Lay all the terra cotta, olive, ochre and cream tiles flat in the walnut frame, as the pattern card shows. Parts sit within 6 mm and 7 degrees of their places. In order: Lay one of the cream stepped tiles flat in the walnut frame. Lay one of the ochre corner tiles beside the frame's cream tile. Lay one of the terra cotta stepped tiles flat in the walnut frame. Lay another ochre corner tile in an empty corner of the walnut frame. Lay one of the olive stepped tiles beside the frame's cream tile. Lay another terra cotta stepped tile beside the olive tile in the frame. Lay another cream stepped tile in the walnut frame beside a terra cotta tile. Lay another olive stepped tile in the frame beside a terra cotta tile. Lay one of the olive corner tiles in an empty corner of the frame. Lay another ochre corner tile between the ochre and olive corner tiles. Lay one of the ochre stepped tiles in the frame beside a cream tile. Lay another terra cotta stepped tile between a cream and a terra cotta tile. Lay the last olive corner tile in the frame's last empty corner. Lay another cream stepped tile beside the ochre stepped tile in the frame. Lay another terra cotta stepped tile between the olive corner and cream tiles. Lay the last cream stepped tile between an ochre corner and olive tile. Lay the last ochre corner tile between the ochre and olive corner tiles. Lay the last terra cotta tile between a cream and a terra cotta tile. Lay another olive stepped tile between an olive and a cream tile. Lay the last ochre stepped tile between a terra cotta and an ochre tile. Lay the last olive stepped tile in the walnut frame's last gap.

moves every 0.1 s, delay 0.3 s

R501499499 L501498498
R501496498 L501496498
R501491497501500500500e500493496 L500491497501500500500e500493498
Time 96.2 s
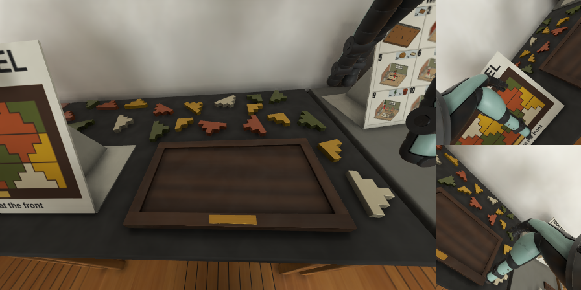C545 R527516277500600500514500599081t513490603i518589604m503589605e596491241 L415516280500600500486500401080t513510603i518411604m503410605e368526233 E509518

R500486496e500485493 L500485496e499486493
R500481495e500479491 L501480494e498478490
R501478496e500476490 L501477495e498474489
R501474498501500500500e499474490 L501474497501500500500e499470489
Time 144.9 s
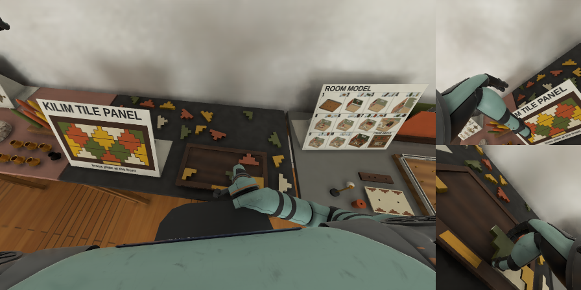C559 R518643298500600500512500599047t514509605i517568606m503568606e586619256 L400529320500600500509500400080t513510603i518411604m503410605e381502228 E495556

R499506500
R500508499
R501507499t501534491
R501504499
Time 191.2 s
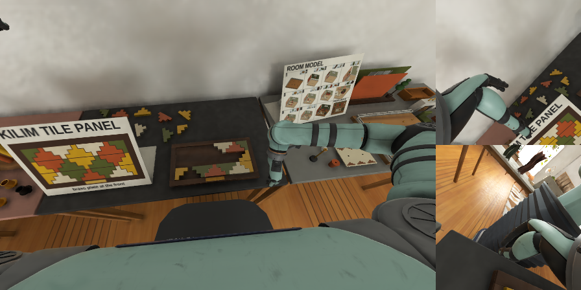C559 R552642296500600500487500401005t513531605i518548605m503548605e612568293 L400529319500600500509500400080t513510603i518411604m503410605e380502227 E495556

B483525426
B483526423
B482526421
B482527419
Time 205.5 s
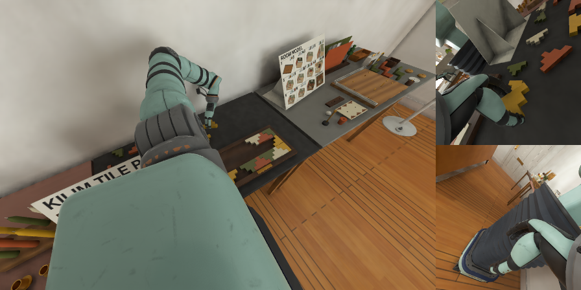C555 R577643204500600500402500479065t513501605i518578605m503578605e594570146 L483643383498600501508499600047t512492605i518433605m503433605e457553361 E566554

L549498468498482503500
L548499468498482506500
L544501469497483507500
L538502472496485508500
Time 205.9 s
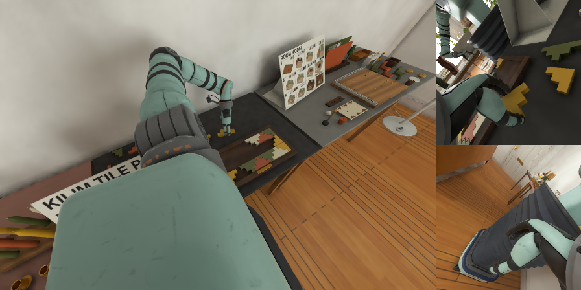C555 R577643204500600500402500479065t513501605i518578605m503578605e594569146 L504643371499600500481499598047t512492605i518433605m503433605e457554361 E566554

L528502478496489508500
L519500484496493507500
L509499491498496504500
hold
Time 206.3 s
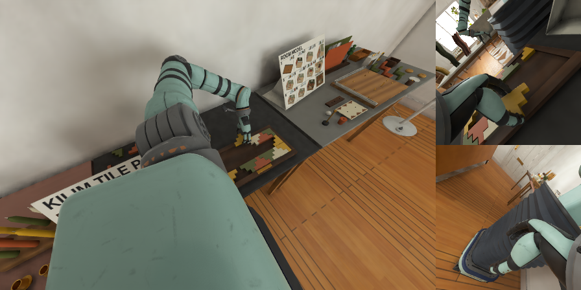C555 R577643204500600500402500479065t513501605i518578605m503578605e594569146 L523644358488599494457500590047t512492605i518433605m503433605e464561362 E566554

R499499499 L500498499500500499500
hold
hold
L498504499500500504500
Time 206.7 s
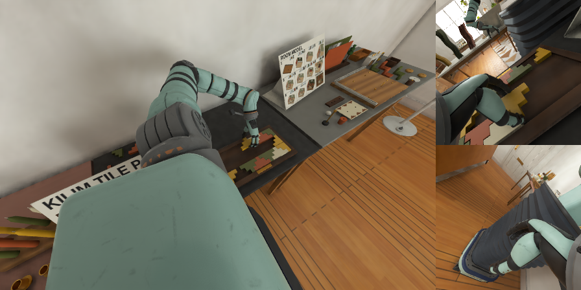C555 R577643204500600500402500479065t513501605i518578605m503578605e594569146 L528644354481598490451499587047t512492605i518433605m503433605e468564362 E566554

L497508498499500507500
L497509498499500505500
L498508499
L499507499
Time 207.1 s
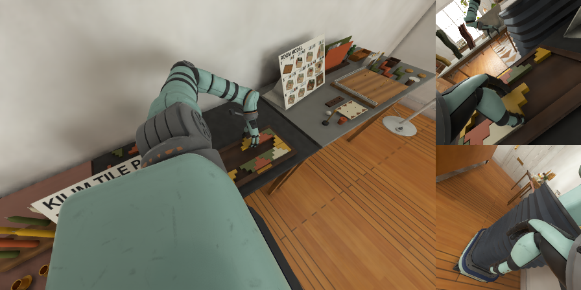C555 R577643204500600500402500479065t513501605i518578605m503578605e594570146 L528645354479597490451499587047t512492605i518433605m503433605e469564362 E566554

L500505499
L500502500t504466492m501512498
L501500502t503474495i499517496m501509498
Lt501491500i499506500m500503500
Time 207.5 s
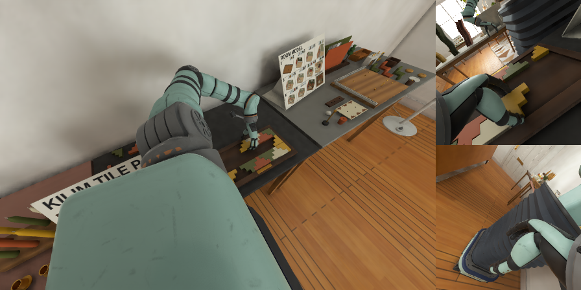C555 R577643204500600500402500479065t513501605i518578605m503578605e594569146 L527649354475596489451498587047t512492605i518433605m503433605e471568362 E566554

L500499500t499501500i500499500m499500500
Lt499502500i500499500m499499500
L499497500t499502500i500499500m500498500
L499491500t499502500i500498500m500498500
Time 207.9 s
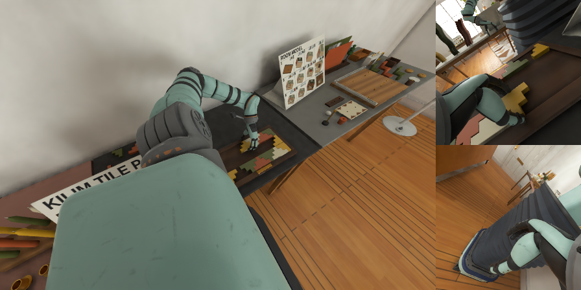C555 R577643204500600500402500479065t513501605i518578605m503578605e594570146 L527651354475596489451498587047t514492605i518432605m504432605e472569362 E566554

L499486500t499505500i500495500m500495500
L494485501502499496500t500506500i500491500m500491500
L487487502504497491500t500504500i500493500m500493500
L477488504505496489500
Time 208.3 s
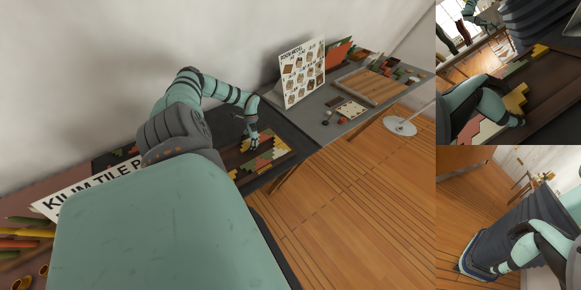C555 R577643204500600500402500479065t513501605i518578605m503578605e594570146 L527649354475596489451498587053t513495605i518430605m503430605e471568362 E566554

L468489507505494489500
L461493510505492489500t500499500
L456497512505491490500
L455499514504490494500
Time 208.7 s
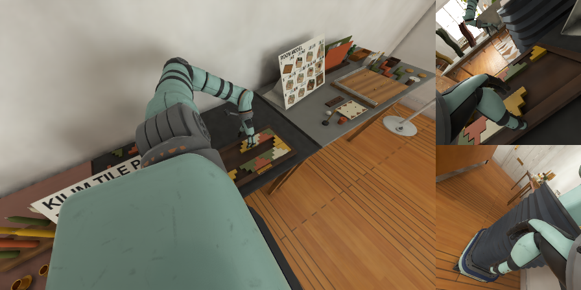C555 R577643204500600500402500479065t513501605i518578605m503578605e593569146 L522644356486599493448498585065t513500605i518422606m503422606e462560362 E566554

L456498515502489498500
L457495515500488500500
L458491514499488500500
L457489513500487500500
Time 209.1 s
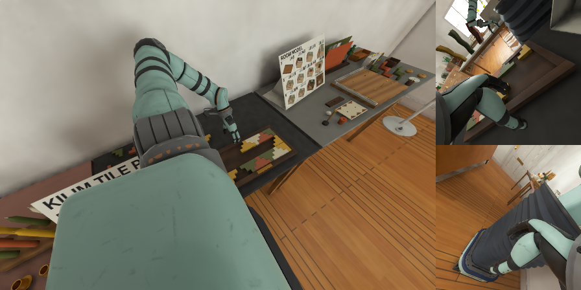C555 R577643204500600500402500479065t513501605i518578605m503578605e594570146 L505643362500600500436500577065t513500605i518422606m503422605e449545358 E566554

L457488512500486500500
L457487511500484500500
L457487510500483500500
L456488506500483500500
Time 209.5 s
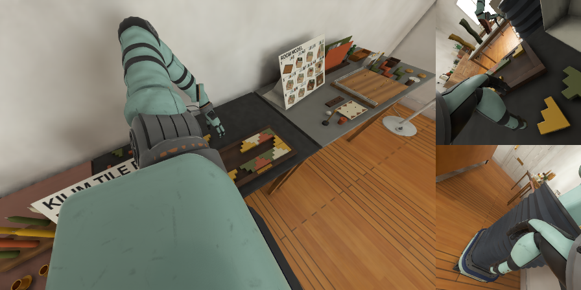C555 R577643204500600500402500479065t513501605i518578605m503578605e594570146 L486640368500600500423500564065t513500605i518422606m503422605e448534356 E566554

L455490503500482500500
L454491499500481500500
L454492495500481500500
L454494491500480500500
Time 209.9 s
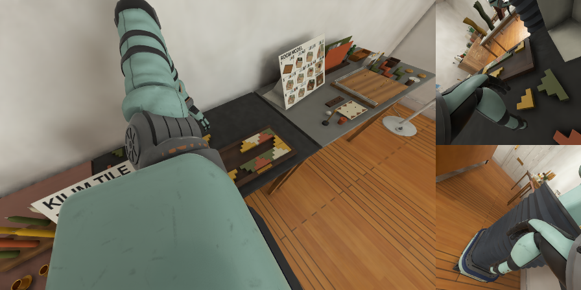C555 R577643204500600500402500479065t513501605i518578605m503578605e594570146 L467635373500600500410500543065t513500605i518422606m503422605e452526355 E566554

L455496488500479500500
L456499485500478500500
L457500483500477500500
L457502481500476500500
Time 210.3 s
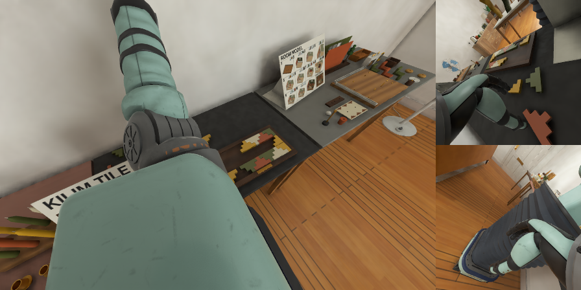C555 R577643204500600500402500479065t513501605i518578605m503578605e594570146 L447632371500600500401500514065t513500605i518422606m503422605e451526354 E566554

L457504481500475500500
L458506480500474500500
L459507479501474501500
L460508479501473501500
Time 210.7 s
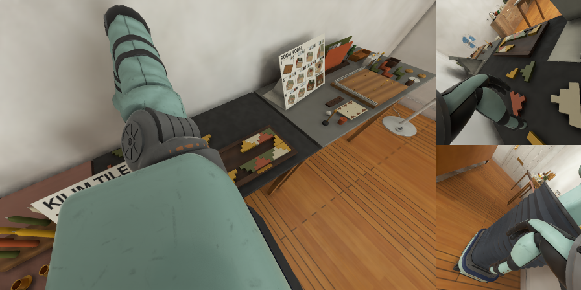C555 R577643204500600500402500479065t513501605i518578605m503578605e594570146 L428633365500600499402500479065t513500605i518422606m503422605e444530353 E566554

L461509478500472500500
L461510478500471500500e479518488
L461510478500470501500e482520489
L462509477500469501500
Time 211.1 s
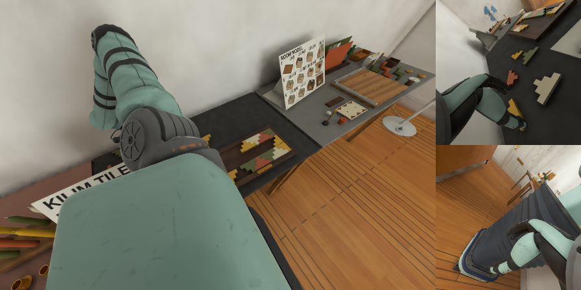C555 R577643204500600500402500479065t513501605i518578605m503578605e594570146 L410637356500600500418500442065t513500605i518422606m503422605e434537349 E566554

L462507477500468501500
L462503477501468501500
L462501476501467501500
L462501476500465500500
